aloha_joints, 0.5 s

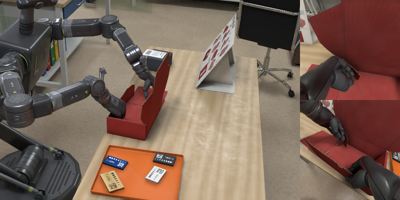R joints 107 64 -95 115 82 -56 60, 506 -195 38, -18 38 -91, 98 5 -18, 0, tips 16 40 124, 21 53 125, 4 52 125, -13 49 121, -28 50 109. L joints 108 10 -97 73 74 -57 102, 647 -92 57, -4 -57 -82, -93 -29 25, 1, tips 16 -38 122, 21 -52 124, 4 -57 124, -13 -56 121, -28 -90 109. Torso joints 155. Base. Camera 786 -1613 1017, -8 84 -53, 99 12 4
[1.882, 0.177, -1.692, 1.276, 1.288, -0.991, 1.780, 0.01, 0.016, -0.038, 0.122, 0.021, -0.052, 0.124, 0.004, -0.057, 0.124, -0.013, -0.056, 0.121, -0.028, -0.090, 0.109, 1.868, 1.110, -1.656, 2.004, 1.438, -0.984, 1.055, 0.00, 0.016, 0.040, 0.124, 0.021, 0.053, 0.125, 0.004, 0.052, 0.125, -0.013, 0.049, 0.121, -0.028, 0.050, 0.109, 0.155, 0.000, 0.000, 0.000]

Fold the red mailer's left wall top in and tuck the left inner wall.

[2.003, 0.450, -1.678, 1.718, 1.284, -1.088, 1.941, 0.00, 0.015, -0.034, 0.124, 0.021, -0.056, 0.126, 0.004, -0.056, 0.125, -0.013, -0.057, 0.121, -0.028, -0.087, 0.109, 1.860, 1.105, -1.662, 2.000, 1.437, -0.980, 1.051, 0.00, 0.017, 0.077, 0.104, 0.019, 0.034, 0.116, 0.005, 0.046, 0.122, -0.011, 0.044, 0.118, -0.028, 0.051, 0.109, 0.155, 0.000, 0.000, 0.000]
